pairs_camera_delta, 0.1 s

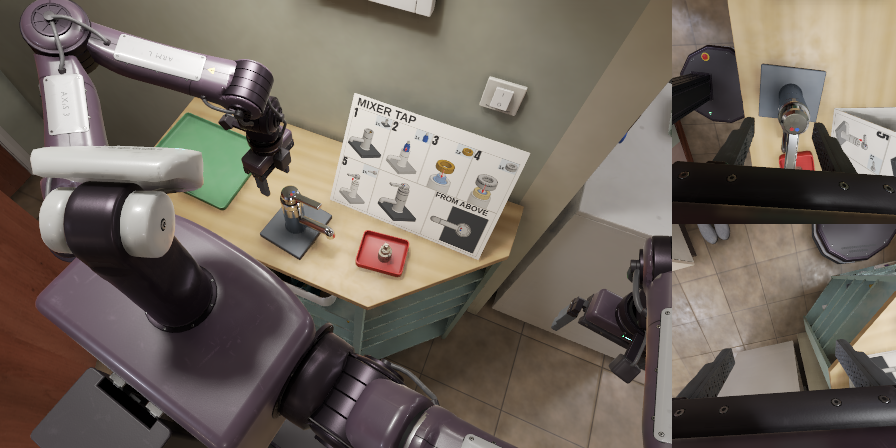R 413 189 715, 2 48 88, -84 -47 28, 110. L -135 -99 990, 2 48 88, 53 -75 40, 62. Base. Camera 1052, -2 -48 -88

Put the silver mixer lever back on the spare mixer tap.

R: position x=-1 y=+0 z=+0 rotation rx=+0.0 ry=+0.1 rz=-0.1 | L: position x=-43 y=+0 z=-11 rotation rx=+0.0 ry=-0.1 rz=+0.0 grip=+24 | base forward=+0 left=+0 turn_left=+0.0
